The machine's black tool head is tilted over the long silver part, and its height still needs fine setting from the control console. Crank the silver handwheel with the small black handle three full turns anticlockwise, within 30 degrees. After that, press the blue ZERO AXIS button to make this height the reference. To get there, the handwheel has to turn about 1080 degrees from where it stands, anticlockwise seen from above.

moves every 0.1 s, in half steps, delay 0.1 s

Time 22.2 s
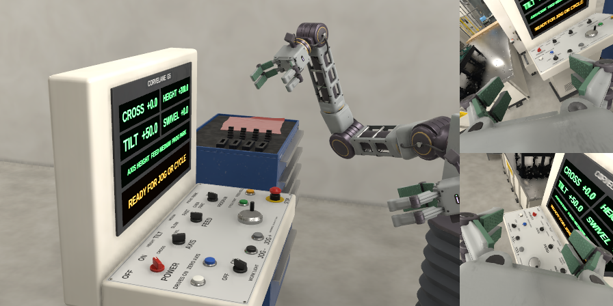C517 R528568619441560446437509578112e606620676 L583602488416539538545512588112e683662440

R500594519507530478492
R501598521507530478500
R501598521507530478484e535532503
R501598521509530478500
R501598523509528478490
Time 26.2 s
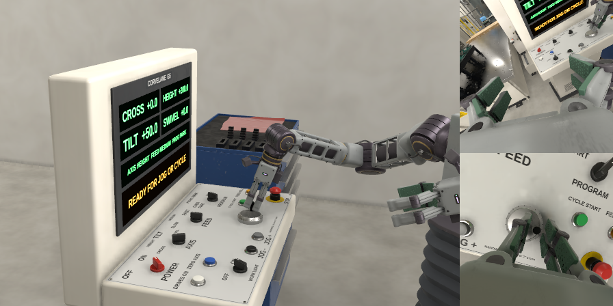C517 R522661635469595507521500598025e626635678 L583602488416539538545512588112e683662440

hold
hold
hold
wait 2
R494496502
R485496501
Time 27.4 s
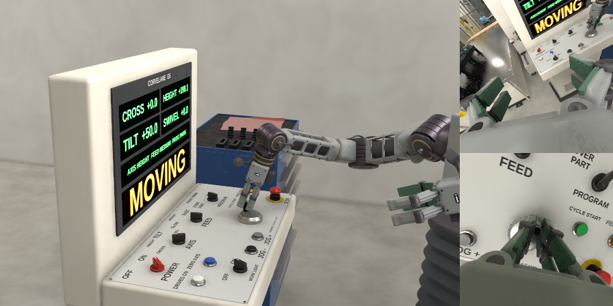C517 R515661633471595507521499598012e618629678 L583602488416539538545512588112e683662440

R504496454
R519496458 L506496498
R531496466
R538496476
R543498490
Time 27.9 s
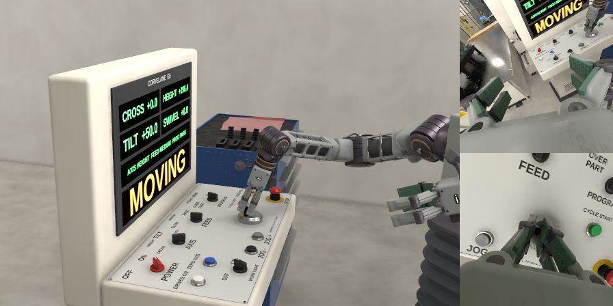C517 R519661624469595507521500598012e617630677 L583602488416539538545512588112e683662440

R543498502 L504496499
R541498514
R532498527
R522500535 L504498501
R509500539
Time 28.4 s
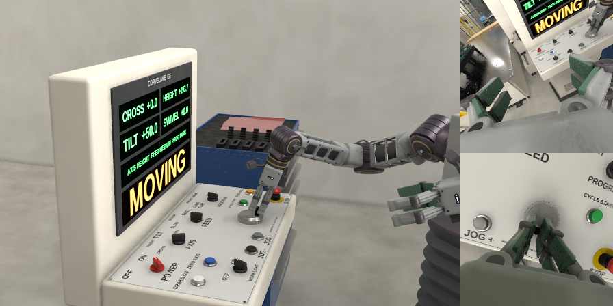C517 R526661627469595507521500598012e624635677 L583602488416539538545512588112e683661440

R498500539
R484500535
R474500530
R467500515e478482503
R463500504e472476503
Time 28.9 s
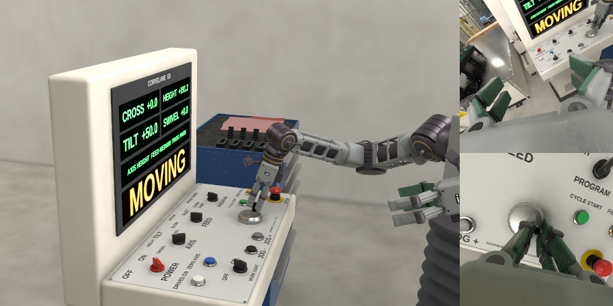C517 R522661635470595507521499598012e625634678 L583602488416539538545512588112e683662440

R465500491
R466500480
R476500466 L501498497
R488498458
R501498453
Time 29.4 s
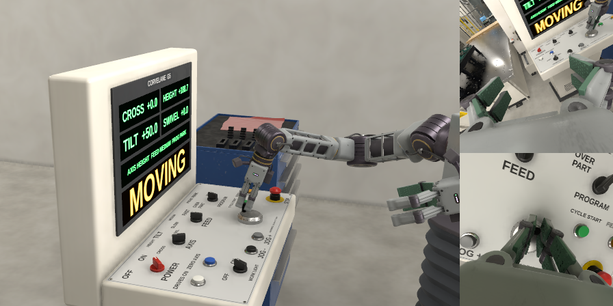C517 R515661631471595508521499598012e616628678 L583602488416539537545512588112e683661440

R517498456
R529498467
R538498474
R542500488
R542500500
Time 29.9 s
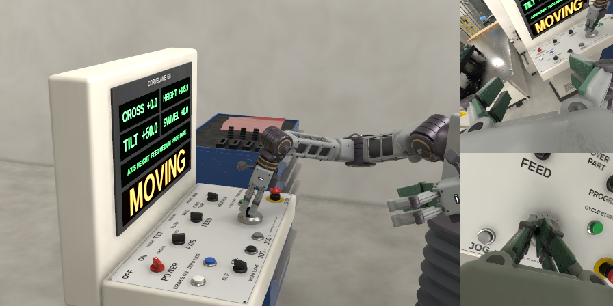C517 R519661624469595508521499598012e617629678 L583602488416539538545512588112e683661440

R541500514
R536500524 L504498499
R524500532
R513500538
R498500539
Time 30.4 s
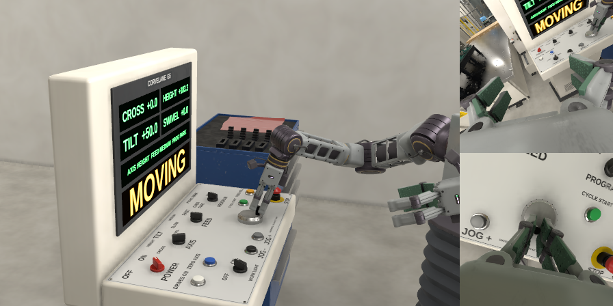C517 R527661629469595506520500598012e627635678 L583602488416539538545512588112e683661440

R487500536
R476500529
R468500519
R464500506
R462500494 L502498499
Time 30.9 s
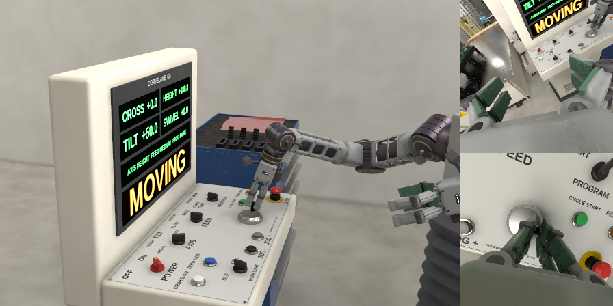C517 R522661636470595507521499598012e625634678 L583602488416539538545512588112e683661440

R466500480 L502498499
R473500469499502504500
R486500458
R499500454
R516500459 L504496499
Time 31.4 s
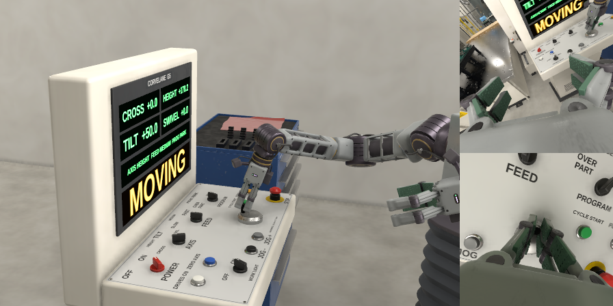C517 R515661629470595508522499598012e616628678 L583602488416539537545512588112e683661440

R526498466e501496502
R536498475
R541498484
R546498497 L506496500
R544500510
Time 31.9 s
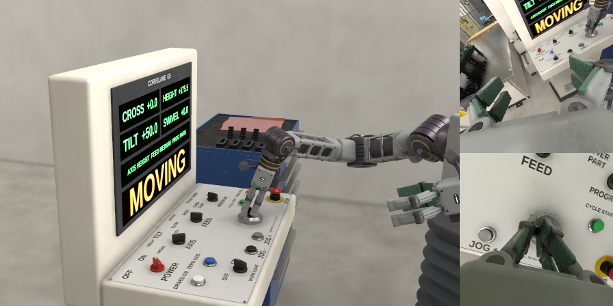C517 R521661624469595507521500598012e618629678 L583602488416539538545512588112e683661440

R535500522 L504498499
R527500531
R515500537
R503500539
R489502537
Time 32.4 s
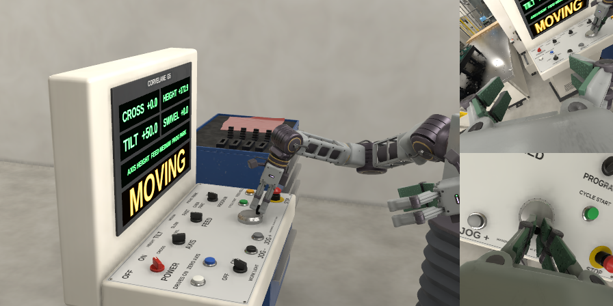C517 R527661630469595506521500598012e627635678 L583602488416539538545512588112e683661440

R481502530
R477502520
R479500512
R485500507 L502498499
hold
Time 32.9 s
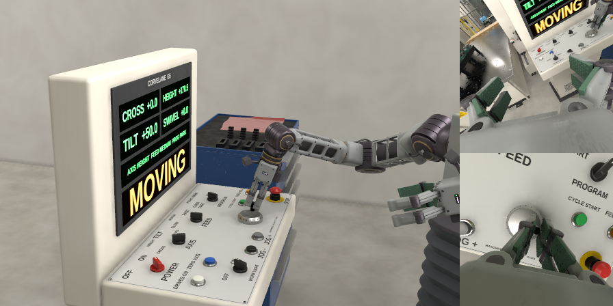C517 R522661635470595507521499598012e625634678 L583602488416539538545512588112e683661440

hold
L503498501
R499500503501502502518
R498498501
R500494500
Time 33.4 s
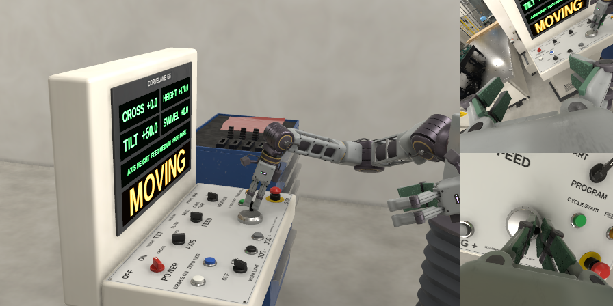C517 R521661636470595507522499598025e624633678 L583602488416539538545512588112e683661440

R502474495499500503500 L504496499
R500454487
R488440466501496502500
R476440443500492500500
R467452422500488500500
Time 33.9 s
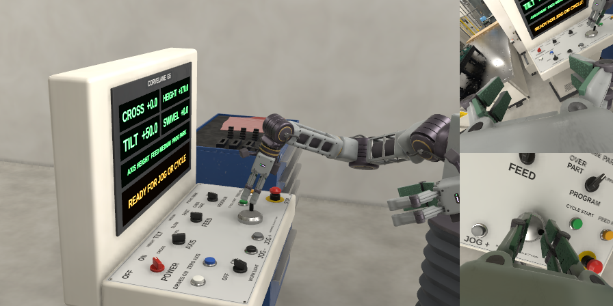C517 R518650629469595506519500598030e616628678 L583602488416539538545512588112e683661440

R463470411501484502489e430416499
R464482413499484503500e435408495
R469490420498484501500e444412491
R473494427498486501490e449406486
R477498438499488503500
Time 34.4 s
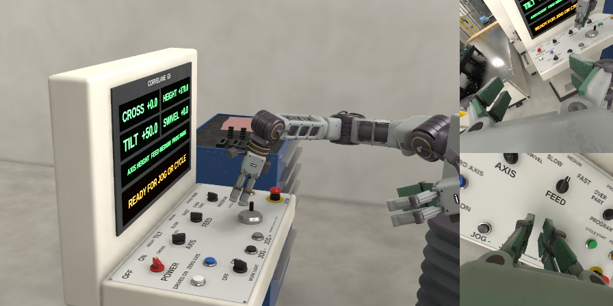C517 R509647609468595503507499600017e602609676 L583602488416539538545512588112e683661440

R478498446497490503500
R480500448496488501500e464406470
R479500444498488501492e461416459
R475504432499486503500
R470504426499486503500
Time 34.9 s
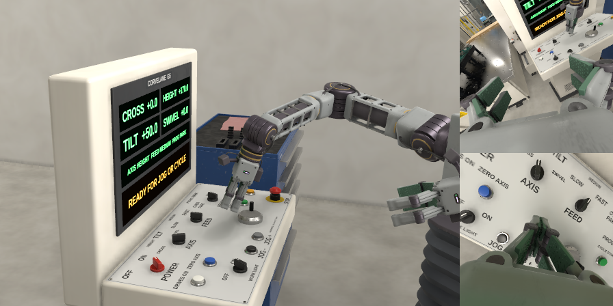C517 R502647594467595500497499600000e591583669 L583602488416539537545512588112e683661440

R468508418499484503500
R463514409497482503500
R461520403497480503500
R461526403499480503500e443488407
R466530412498482501500
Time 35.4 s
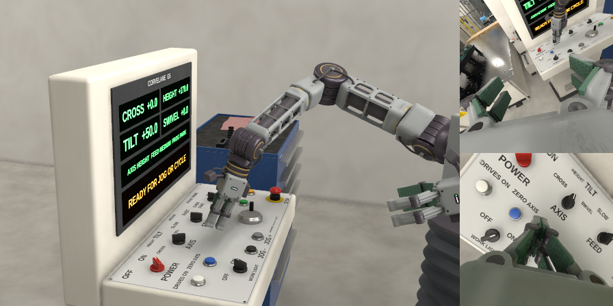C517 R491653568467594494480499598000e575566643 L583602488416539537545512588112e683661440

R474536431496486501500
R483534455497492503500
R492530477
R499518490
hold
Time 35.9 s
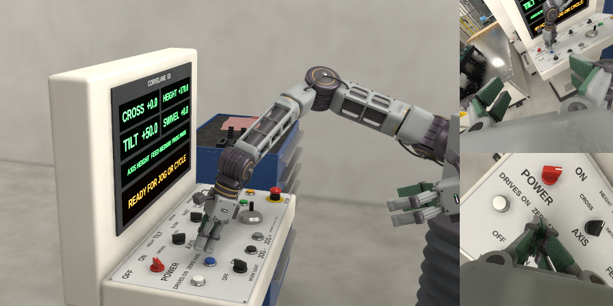C517 R486661557467594491473500596000e569568631 L583602488416539538545512588112e683661440

hold
hold
R502500499
R502506499
R503508501
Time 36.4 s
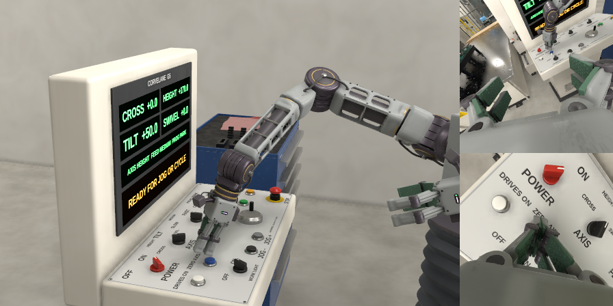C517 R486662557466594491473500596000e568568631 L583602488416539538545512588112e683661440

R503508501
R504508501
R504508499
R504508499
R502508499
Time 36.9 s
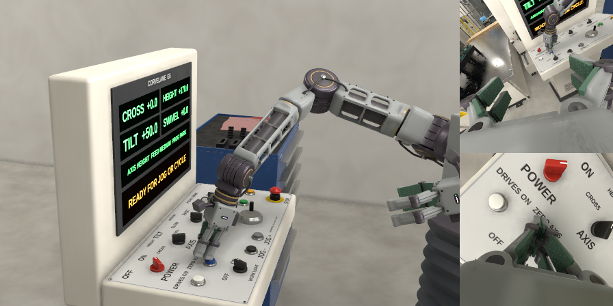C517 R486666557466594491473500596000e568569630 L583602488416539538545512588112e683661440

R503508501
R502496499
hold
hold
hold
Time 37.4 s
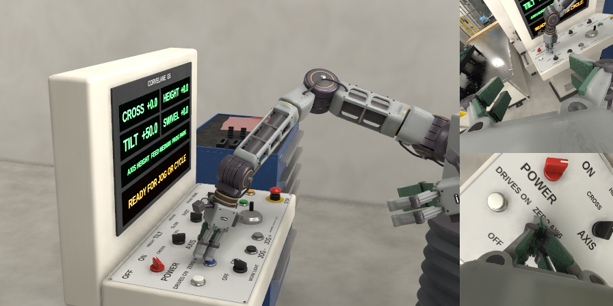C517 R486666557467594491473500596000e568569630 L583602488416539538545512588112e683661440

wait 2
R503484501
R504468501
R504452499
R504446499
R504462499
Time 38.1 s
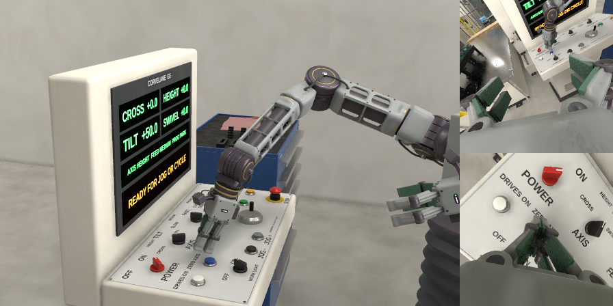C517 R486659557466594491473500596000e569567632 L583602488416539538545512588112e683661440

R504484499
R502496499
hold
hold
hold
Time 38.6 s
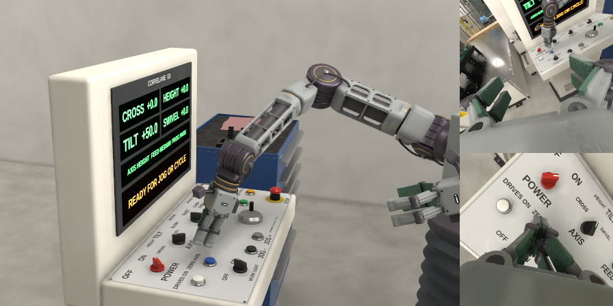C517 R486656557466594491473500596000e570565632 L583602488416539538545512588112e683661440

R511470502500500500514
R520444504500498500540
R537424509502498499540
R551416512501500497540e525482536
R560414515501500497540e530486545
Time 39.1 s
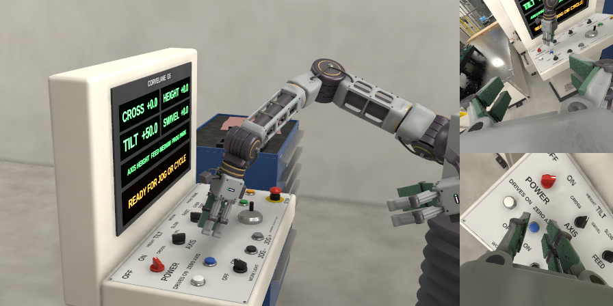C517 R491645558467594491472500596045e573562637 L583602488416539538545512588112e683661440

R567422517501500497540
R571432516501500497540
R568442515501500497528
R558454514
R546466512501500497500
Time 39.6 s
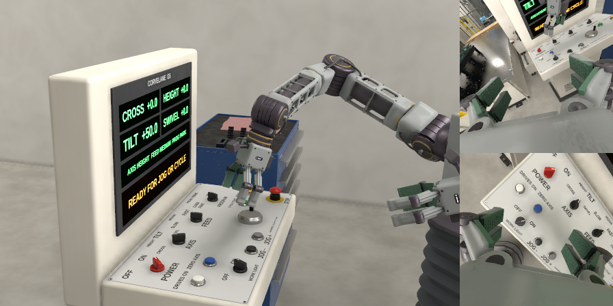C517 R508626563468594491473500596112e583559651 L583602488416539538545512588112e683661440

R528482507
hold
hold
R502496499
hold
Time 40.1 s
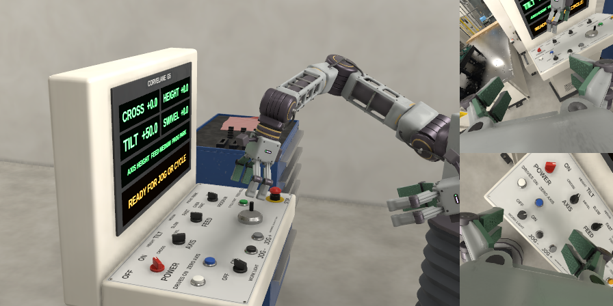C517 R513624564469595491473500596112e585560654 L583602488416539538545512588112e683661440

hold
hold
hold
hold
hold
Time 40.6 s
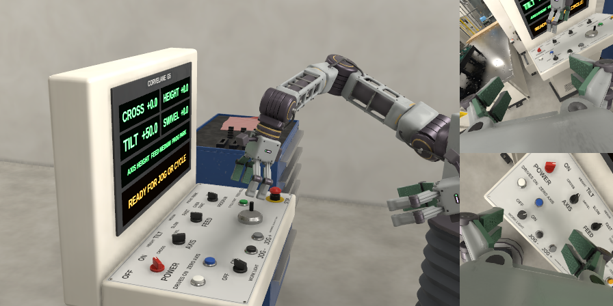C517 R513623564469595491473500596112e585560654 L583602488416539538545512588112e683661440

hold
hold
hold
hold
hold
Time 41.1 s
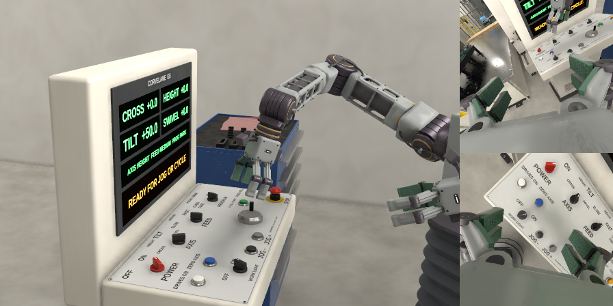C517 R513624564469595491473500596112e585560654 L583602488416539538545512588112e683661440

done
